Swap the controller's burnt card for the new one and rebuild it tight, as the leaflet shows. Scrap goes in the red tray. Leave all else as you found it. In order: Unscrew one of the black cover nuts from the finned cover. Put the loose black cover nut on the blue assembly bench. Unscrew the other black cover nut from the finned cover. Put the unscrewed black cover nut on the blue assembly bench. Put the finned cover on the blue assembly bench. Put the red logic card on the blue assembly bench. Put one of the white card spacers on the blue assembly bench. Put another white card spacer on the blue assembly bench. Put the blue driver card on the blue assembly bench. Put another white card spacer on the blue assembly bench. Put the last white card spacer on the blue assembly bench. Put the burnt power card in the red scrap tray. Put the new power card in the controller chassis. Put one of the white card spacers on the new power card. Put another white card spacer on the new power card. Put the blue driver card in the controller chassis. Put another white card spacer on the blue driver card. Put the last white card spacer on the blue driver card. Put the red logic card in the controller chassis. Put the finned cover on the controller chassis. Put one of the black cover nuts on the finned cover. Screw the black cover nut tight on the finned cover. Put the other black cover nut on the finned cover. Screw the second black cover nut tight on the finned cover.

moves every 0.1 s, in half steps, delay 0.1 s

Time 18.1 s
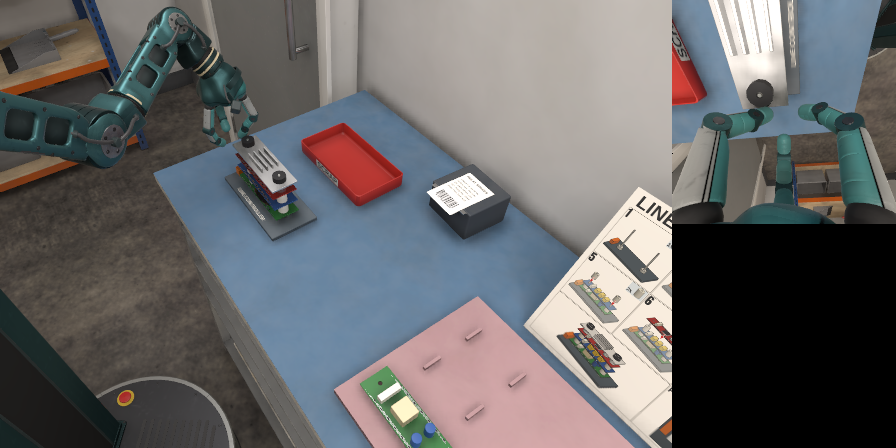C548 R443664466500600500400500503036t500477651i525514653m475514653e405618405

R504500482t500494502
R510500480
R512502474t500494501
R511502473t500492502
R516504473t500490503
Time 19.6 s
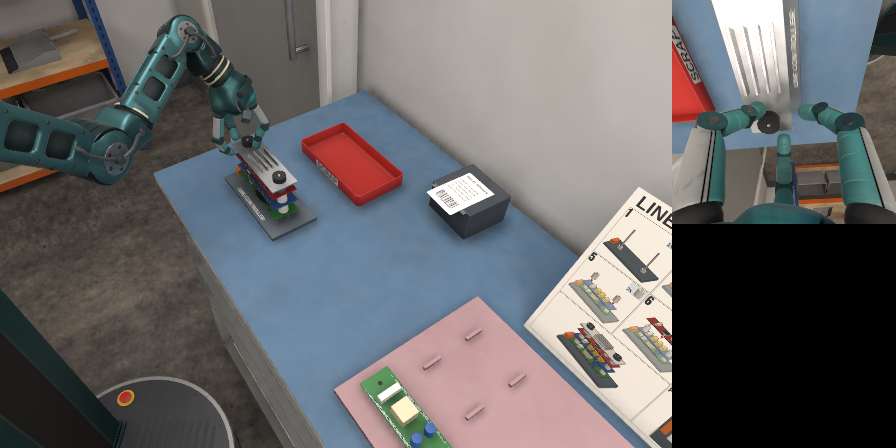C548 R450664459500600500400500503044t500466654i525514653m475514653e408622401

R488500526t500508498
R485502524t500510497
R482502521t500511497
R478500516t500512497
R474500511t500513496
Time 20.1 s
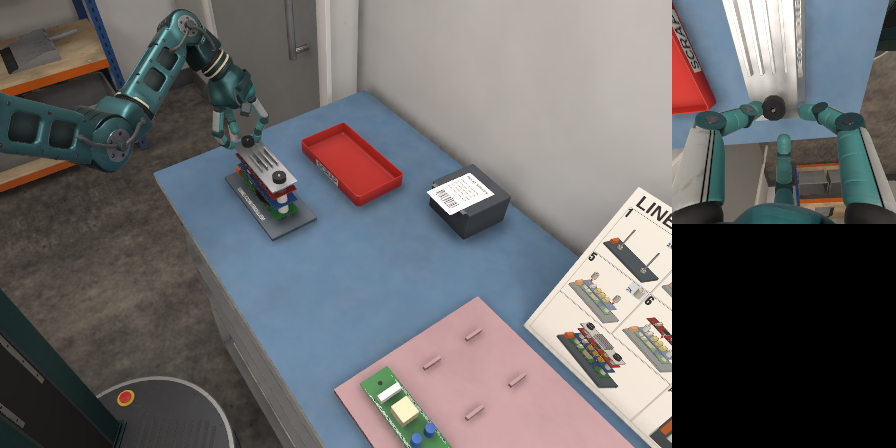C548 R449664465500600500400500503044t500465654i525514653m475514653e407618405

R474500503
R477498495t500506498
R486498490t500497501
R496500484t500494502
R504502482t500494502
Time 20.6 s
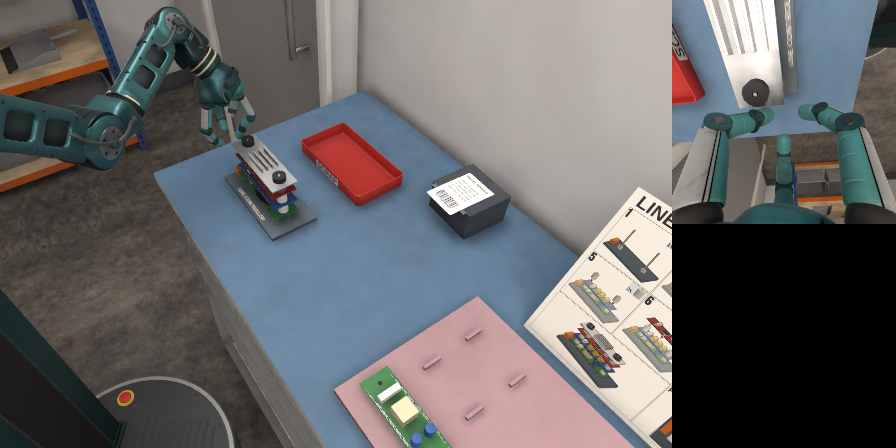C548 R443663466500600500400500503036t500477650i525514653m475514653e405619405

R510502480
R512502474t500495502
R513502472t500492503
R516504473t500490504
R519506476t500487504
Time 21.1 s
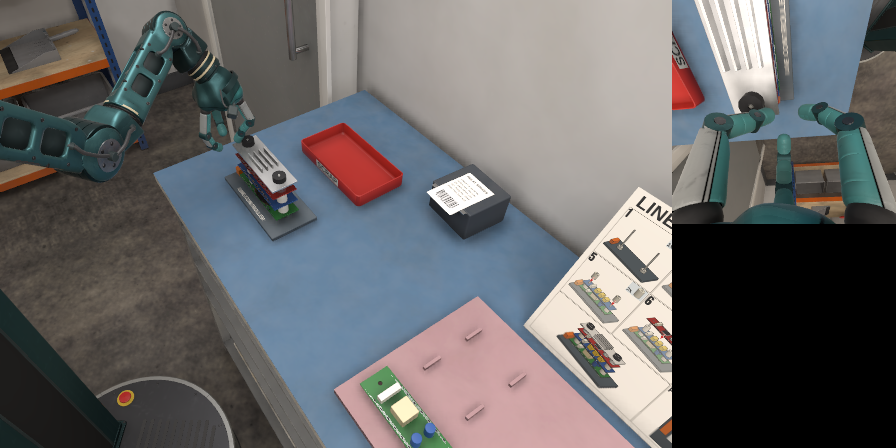C548 R443663461500600501400500502035t500479650i525514653m475514653e405622401

R520506484t500485504
R515504495t500484504
Rt500484504
hold
R502502506
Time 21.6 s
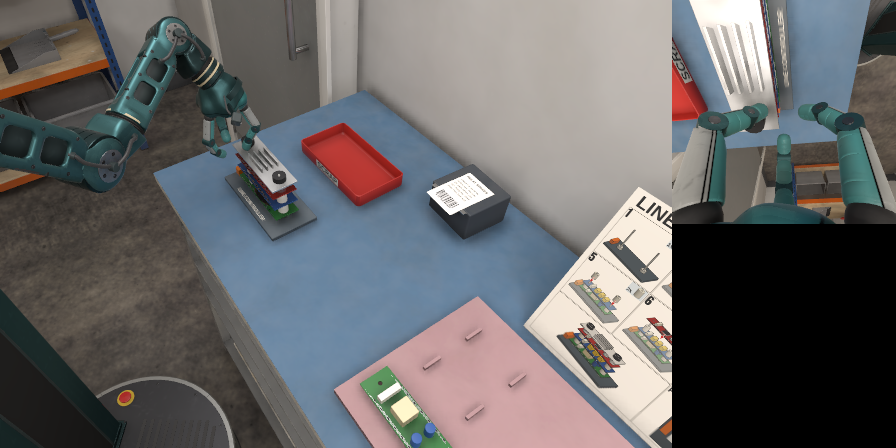C548 R446663457500600500400500503043t500467653i525514653m475514653e405624399

R503500503t500498501
R510500498t500500501
R520500497t500502500
R523502500t500503499
R519502506t500504499
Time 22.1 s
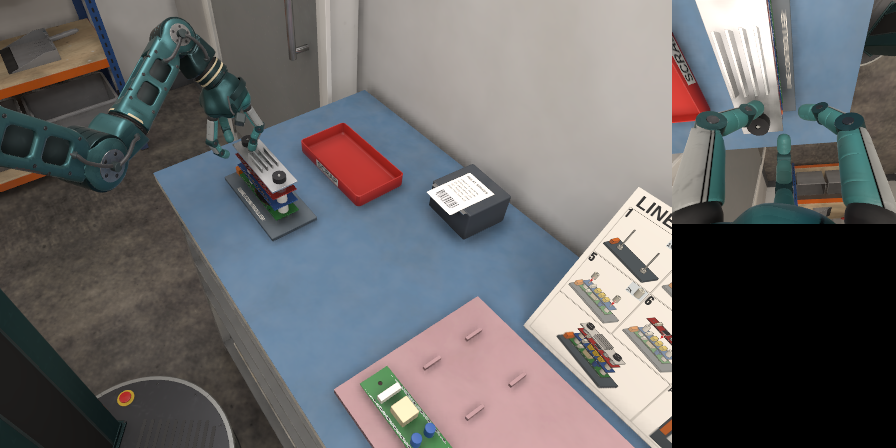C548 R448664457500600500400500503045t500464655i525514653m475514653e406624398

R505500513t500504499
R494500519t500503499
R488500521t500503499
R487500524
R488500526t500506499
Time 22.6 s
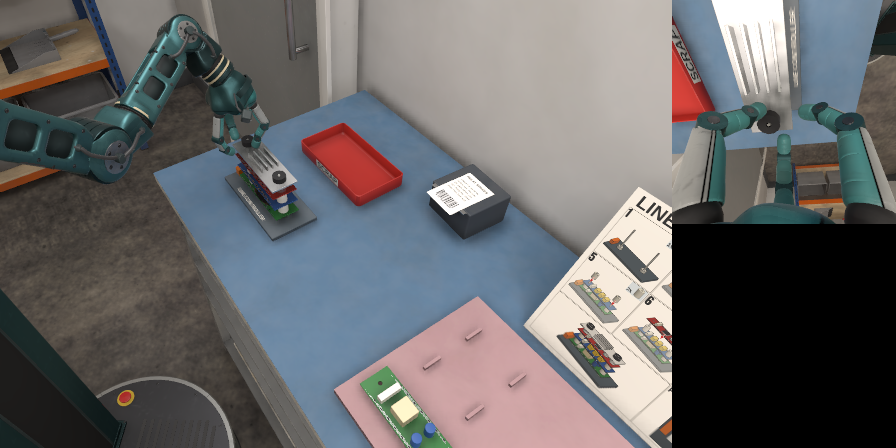C548 R450664460500600500400500504044t500466654i525514653m475514653e408621401

R487500528t500509498
R484500525t500511497
R480500520t500512497
R475500513t500513496
R474500505t500512497
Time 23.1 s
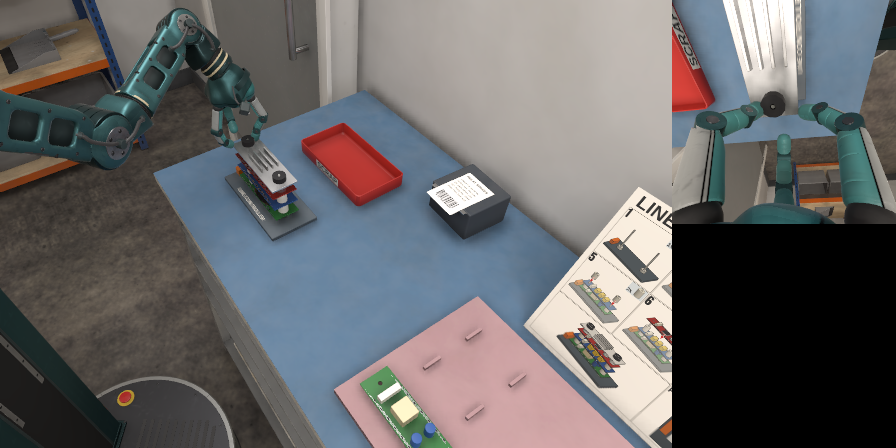C548 R448664466500600500400500503043t500467653i525514653m475514653e407618405

R478500497
R482500492t500499501
R493500486t500494502
R502500482t500493502
R508500480
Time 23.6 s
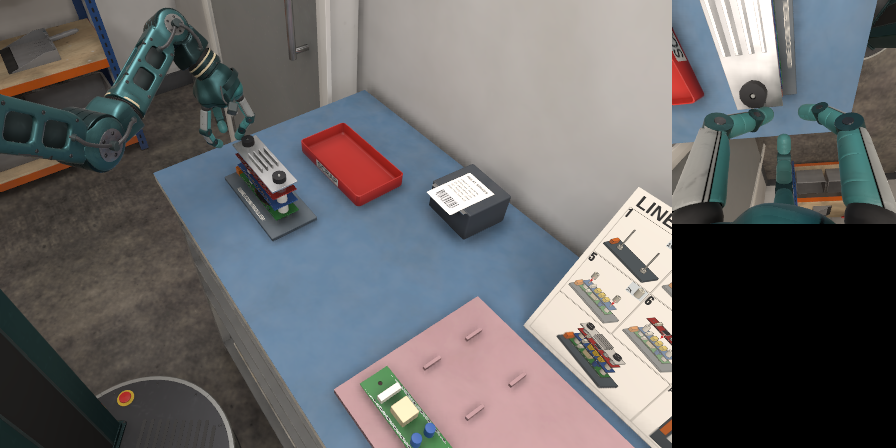C548 R443664465500600500400500503037t500476652i525514653m475514653e405620404

R511502477t500495501
R513502472t500493502
R515504471t500490503
R520504474t500488504
R525506480t500486504
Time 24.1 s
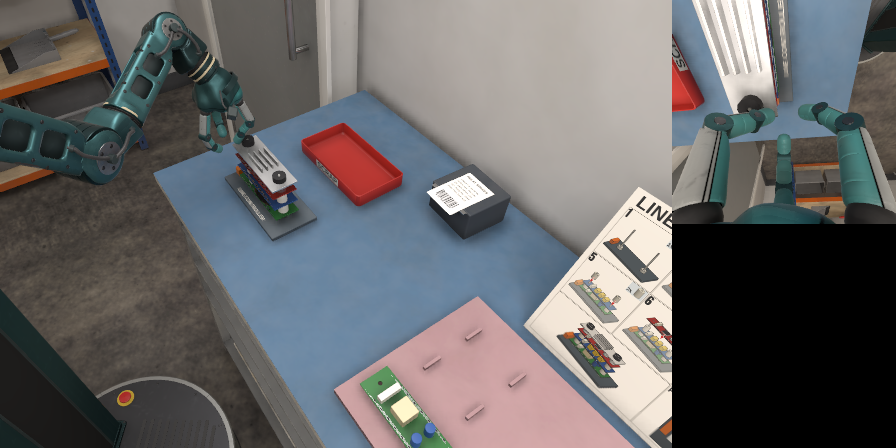C548 R443663460500600501400500502035t500479650i525514653m475514653e405623400

R528506488t500485504
R528504496t500484504
R527502503t500489502
R518500508t500501500
R505500513t500505499
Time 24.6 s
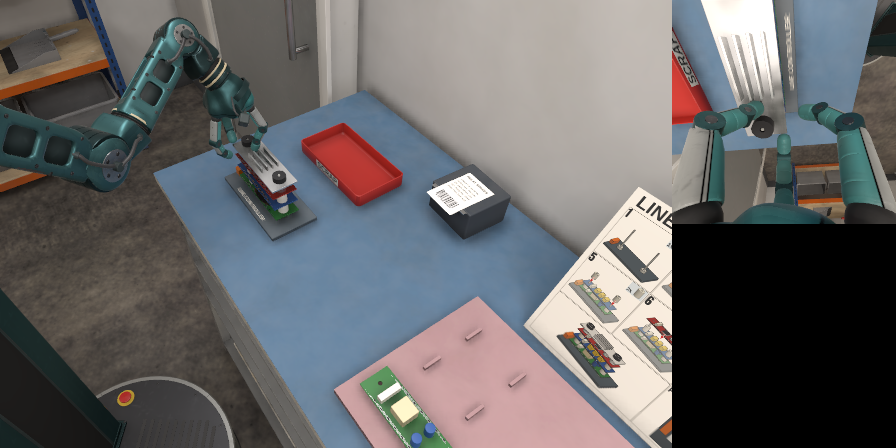C548 R450664457500600500400500503046t500463654i525514653m475514653e407623399

R493500517t500507499
R490500519t500506499
R489500521
R488500526t500507499
R487500528t500509498
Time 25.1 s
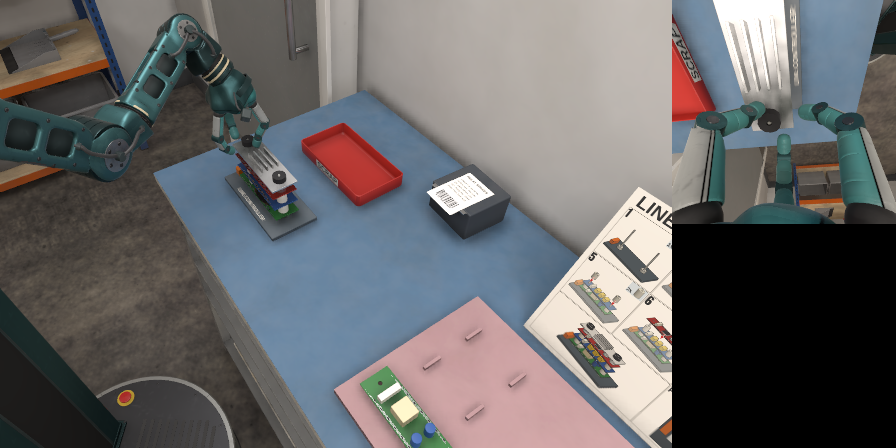C548 R450664460500600500400500504045t500465654i525514653m475514653e408621402

R482502526t500511497
R477502519t500512497
R476500511t500512496
R476500504t500511497
R478500497t500507498
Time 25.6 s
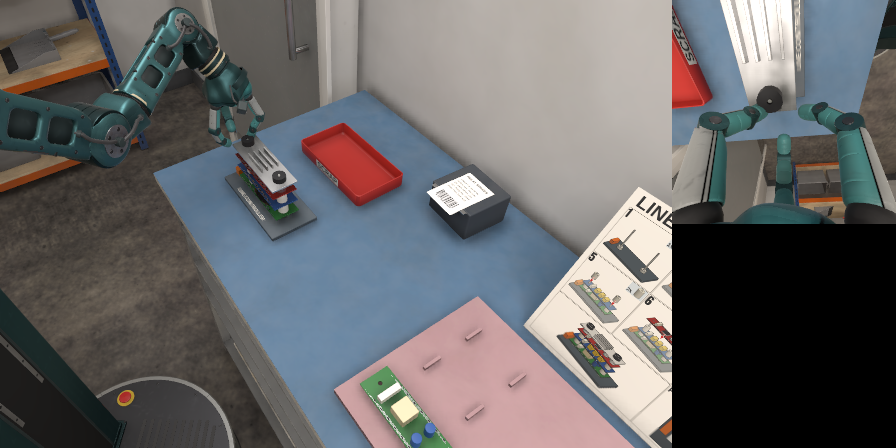C548 R446664467500600500400500503040t500472652i525514653m475514653e406618406

R482500492t500499500
R493500486t500495502
R502500482t500494502
R508500480t500496501
R513502476t500495501
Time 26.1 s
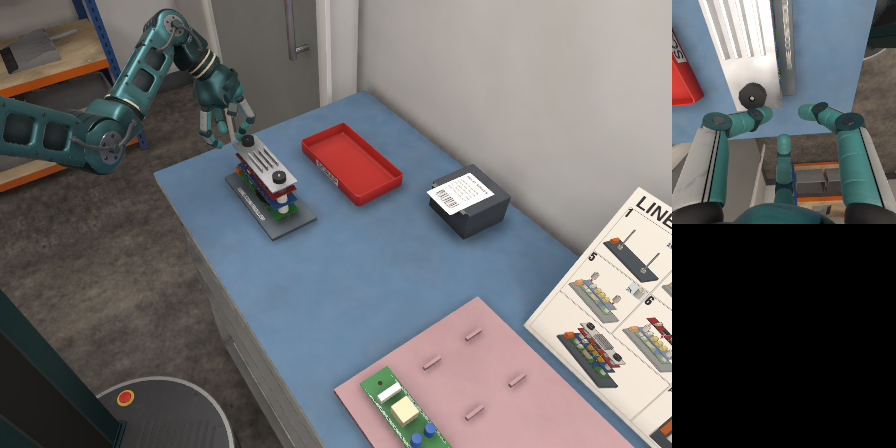C548 R443664465500600501400500503037t500476651i525514653m475514653e405620404

R515502471t500492502
R515500471t500489504
R520502474t500487504
R525504480t500485505
R529506487t500484505
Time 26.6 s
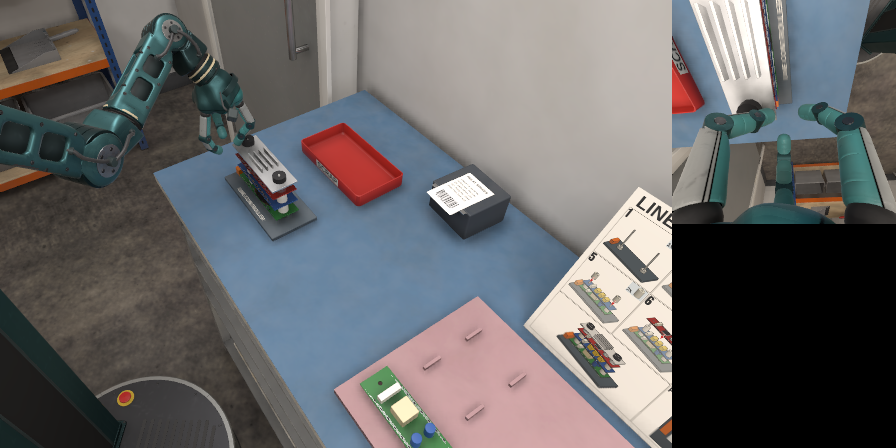C548 R444663459500600500400500502035t500479650i525514653m475514653e405623400

R528506496t500483505
R525504504t500489502
R518500508t500498500
R507500512t500501500
R495500517t500503499
